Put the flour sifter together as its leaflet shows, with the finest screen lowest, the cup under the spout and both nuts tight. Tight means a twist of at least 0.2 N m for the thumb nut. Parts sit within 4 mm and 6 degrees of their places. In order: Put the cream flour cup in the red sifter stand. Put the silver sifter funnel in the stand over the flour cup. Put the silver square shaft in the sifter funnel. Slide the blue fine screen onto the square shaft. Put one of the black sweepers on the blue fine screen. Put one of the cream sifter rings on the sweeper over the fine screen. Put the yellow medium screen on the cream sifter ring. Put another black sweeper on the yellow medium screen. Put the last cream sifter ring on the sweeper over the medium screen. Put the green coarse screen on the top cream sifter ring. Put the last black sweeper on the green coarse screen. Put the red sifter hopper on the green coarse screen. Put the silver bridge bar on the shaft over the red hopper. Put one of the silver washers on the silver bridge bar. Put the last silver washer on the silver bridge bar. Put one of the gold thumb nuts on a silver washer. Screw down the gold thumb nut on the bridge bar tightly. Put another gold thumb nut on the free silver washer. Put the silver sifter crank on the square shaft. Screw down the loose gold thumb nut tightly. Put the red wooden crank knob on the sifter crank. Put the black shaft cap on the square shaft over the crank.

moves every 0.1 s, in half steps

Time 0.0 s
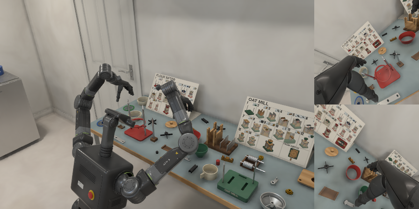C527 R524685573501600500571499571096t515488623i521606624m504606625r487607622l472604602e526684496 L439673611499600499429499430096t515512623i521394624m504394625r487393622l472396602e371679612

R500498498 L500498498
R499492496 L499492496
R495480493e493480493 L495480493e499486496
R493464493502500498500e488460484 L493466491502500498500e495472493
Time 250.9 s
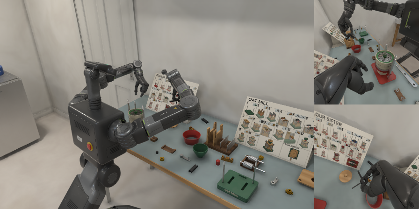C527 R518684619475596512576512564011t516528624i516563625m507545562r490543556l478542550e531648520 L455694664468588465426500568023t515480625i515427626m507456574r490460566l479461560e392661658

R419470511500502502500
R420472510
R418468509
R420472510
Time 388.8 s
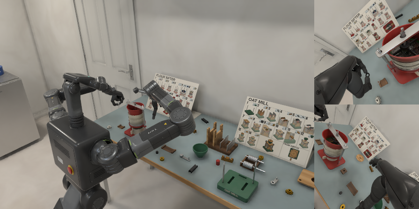C527 R490683573499600500535500594096t513473614i521622614m504622615r487623611l471619591e519642479 L421702644499600499433498426003t517466607i518441608m506455564r490458557l478459552e329666608

L503426496
L505426493
L507430491500502500500
L515440484500506500500
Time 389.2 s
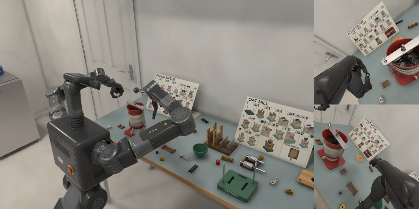C527 R490683573499600500535500594096t513473614i521622614m504622615r487623611l471619591e519642479 L422688643499600499432499426003t517466607i518441608m506455564r490458557l478459552e332663609

L531456472502512500500e527478508
Re500508502 L546472463502516500500
L556480456500520500500e539482510
Re502510502 L556486454500522500500
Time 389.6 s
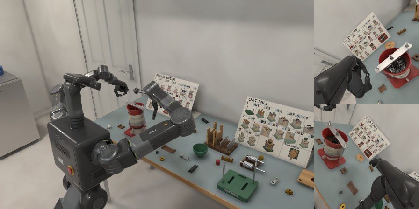C527 R491683573499600500535501594096t513473614i521622614m504622615r487623611l471619591e519643479 L432682636499600500424499435003t517466607i518441608m506455564r490458557l478459552e340660612

L556476456502522498500e537476508
Re502510502 L554492456500522500500
L557484458500524498500e541482507
L556504454500526502500
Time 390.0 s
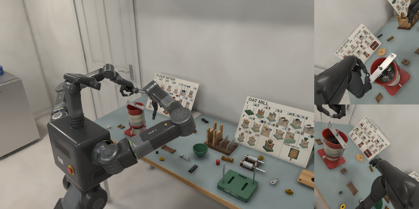C527 R491683573499600500535501594096t513473614i521622614m504622615r487623611l471619591e519643479 L444680628499600500414499449003t517466607i518441608m506455564r490458557l478459552e348657614

L560496455500528500500
L558506453500528500500
L558500454500526498500
L556502456500526498500e546494501
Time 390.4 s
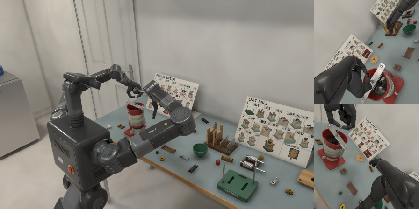C527 R491683573499600500535500594096t513473614i521622614m504622615r487623611l471619591e519642479 L456681619499600501406499467003t517466607i518441608m506455564r490458557l478459552e358656615

Re500508502 L551510458500520500500
L543518460500514500500e538500500
Re502514502 L529530468
L517518480e508502501
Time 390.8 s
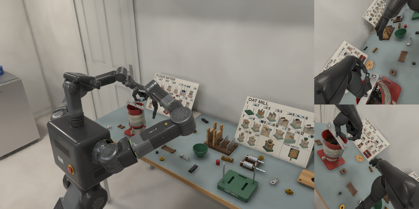C527 R491683573499600500535500594096t513473614i521622614m504622615r487623611l471619591e519642479 L465685612499600501403499475003t517466607i518441608m506455564r490458557l478459552e366656616

L504530488
L501510496
hold
hold
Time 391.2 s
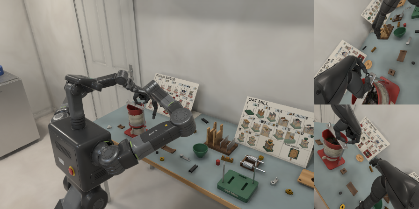C527 R490682573499600500535500594096t513473614i521622614m504622615r487623611l471619591e519644479 L465688612499600501403499475003t517466607i518441608m506455564r490458557l478459552e366658616

hold
hold
L500500498
L502502500
L502504500
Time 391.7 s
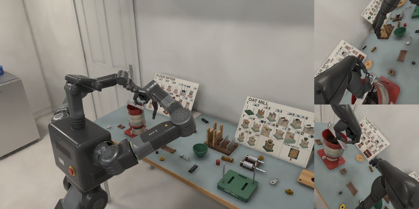C527 R491683573499600500535500594096t513473614i521622614m504622615r487623611l471619591e519644480 L465689612499600501403499475003t517466607i518441608m506455564r490458557l478459552e367658616

L500504500
L500504498
L500504498
Lt502496498i501505497r500499500
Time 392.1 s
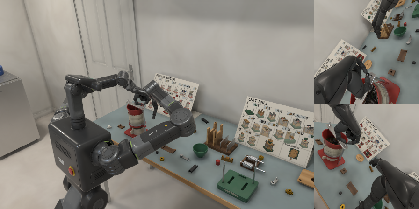C527 R491683573499600500535500594096t513473614i521622614m504622615r487623611l471619591e519644480 L466690612499600501403499475003t517466607i518441608m506455564r490458557l478459552e367658616

hold
hold
L498500498
L498502498
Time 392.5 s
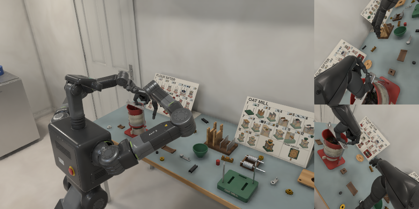C527 R491683573499600500535500594096t513473614i521622614m504622615r487623611l471619591e519644479 L465691612499600501403499475003t519466607i519441608m506455564r490458557l478459552e367659616

L498502498
L500502498
L500504498
L499504496
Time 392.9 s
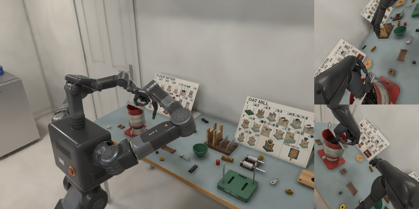C527 R491683573499600500535500594096t513473614i521622614m504622615r487623611l471619591e519644480 L465692612499600501403499475003t519466607i519441608m506455564r490458557l478459552e366659616

L499504496
L499504496
L499506496
L499506496
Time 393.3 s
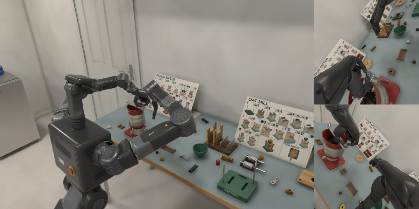C527 R491683573499600500535500594096t513473614i521622614m504622615r487623611l471619591e519644480 L465693612499600501403499475003t519466607i519441608m506455564r490458557l478459552e366660616

L501508496
L500508498
L500506498
L498502498
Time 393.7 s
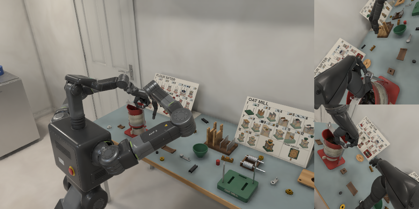C527 R491683573499600500535500594096t513473614i521622614m504622615r487623611l471619591e519644479 L465695612499600501403499475003t519466607i519441608m506455564r490458557l478459552e366661616

L498500498
hold
hold
hold
Lt499498499i500502499
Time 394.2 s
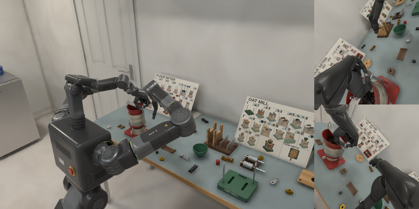C527 R491683573499600500535500594096t513473614i521622614m504622615r487623611l471619591e519644479 L465695612499600501403499475003t519466607i519441608m506455564r490458557l478459552e366661616

Lt499500500i500501500
Lt500501500i500499500
Lt501502500i500498500
Lt501503500i500497500
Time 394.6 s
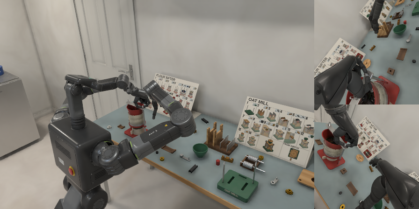C527 R491683573499600500535500594096t513473614i521622614m504622615r487623611l471619591e519644479 L465695612499600501403499475004t519467607i518440608m506455564r490458557l478459552e366661616

Lt500503500i500495500m500501504r500502503l500501502
Lt499502500i499497500m500500506r500502504l501502505
Li499498500m500501507r500501503
Lm500500506r500500502l500500503
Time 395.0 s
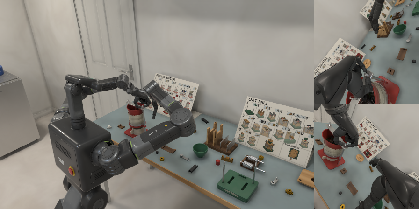C527 R491683573499600500535500594096t513473614i521622614m504622615r487623611l471619591e519644479 L465695612499600501403499475009t518470607i518436608m506456570r490459561l479460556e366661616

Lr500500502l500500502
Ll500500502
Lm500500501r500500502
Lr500500502
L501496496t499498500i500502500r500500503l501501501
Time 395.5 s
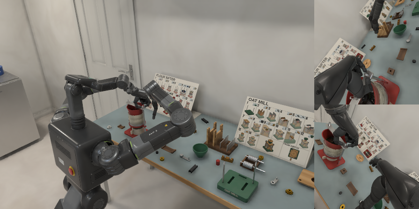C527 R491683573499600500535500594096t513473614i521622614m504622615r487623611l471619591e519644480 L465695612499600501403499475009t518470607i518436608m507457574r490459564l478460558e366661616

L499486496t500497499i501503499r500500502
L498474498t499498500i500502500
L496458501t500499499i500502499
L489448504t500500501i500500501
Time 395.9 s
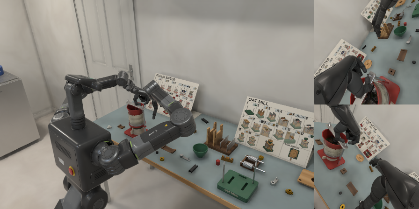C527 R491683573499600500535500594096t513473614i521622614m504622615r487623611l471619591e519644480 L465689613499600501403499475005t517468606i518438608m507457574r490459566l479461559e366659616

L475444514500498498500t500500499i500502499e482476497
L459452528500492498500t500500501i500500501
L445470540500482498500i500500499
L438488545500474498500i500499500
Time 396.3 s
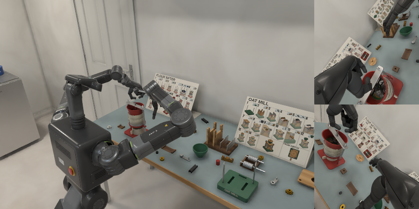C527 R491683573499600500535500594096t513473614i521622614m504622615r487623611l471619591e519644479 L456682619500600501406500467005t517468607i518439608m507457574r490459566l479461559e360656615

L438498549500470498500
L437498551500470498500
L435498550500470500500t500500499e447502492
L436498549502470498500
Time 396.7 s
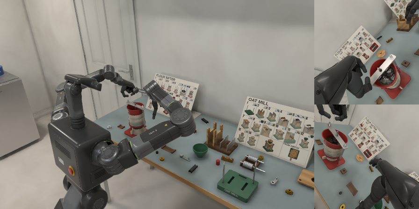C527 R491682573499600500535500594096t513473614i521622614m504622615r487623611l471619591e519643479 L442681630501600501415502447005t517468607i518438608m507456574r490459566l479461559e348658614

L440504545502472498500
L440514547502474500500
L446522548502480500500
L448532546500484498500
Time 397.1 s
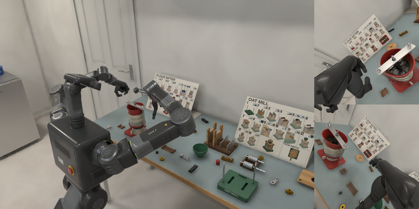C527 R491683573499600500535501594096t513473614i521622614m504622615r487623611l471619591e519643479 L430686640502600502425503433005t517468606i518438608m507456574r490459566l479461559e338660611

L450540547500486498500
L450540547502488498500
L455544539502488500500
L465550531502490500500
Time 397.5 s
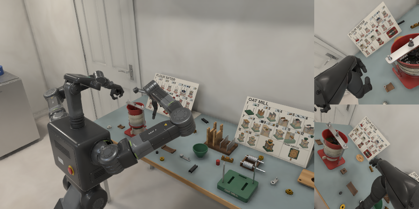C527 R490683573499600500535500594096t513473614i521622614m504622615r487623611l471619591e519643479 L420695650503600503432504427005t517468606i518438608m507456574r490459566l479461559e330665608

L479562519
L491572507
L496578501
L496578501
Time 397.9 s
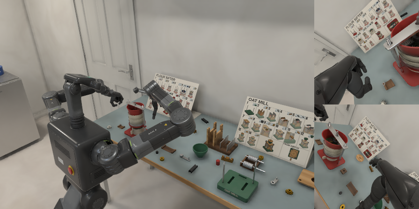C527 R491683573499600500535500594096t513473614i521622614m504622615r487623611l471619591e519643479 L418711652503600503433504426005t517468606i518438608m507456574r490459566l479461559e326668606

L496578501
L496578499
L498576500e500508500
L498576500
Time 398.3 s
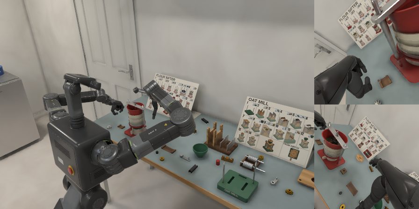C527 R490683573499600500535500594096t513473614i521622614m504622615r487623611l471619591e519643479 L417728653503600503433504426005t517468606i518438608m507456574r490459566l479461559e325671606

L500574500
L500572498
L500562498
L498550498
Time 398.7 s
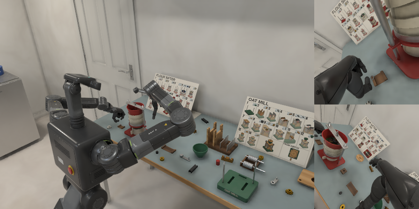C527 R491683573499600500535500594096t513473614i521622614m504622615r487623611l471619591e519643479 L417743653503600503433504426005t517468606i518438608m507456574r490459566l479461559e327674607

L498532498
L498520498
L500508498
hold
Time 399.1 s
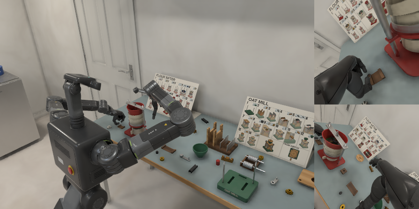C527 R490683573499600500535500594096t513473614i521622614m504622615r487623611l471619591e519643479 L417747653503600503433504426005t517468606i518438608m507456574r490459566l479461559e328676607

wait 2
L498498498
L498500498498500502500
L500502500
L500502500497500504500
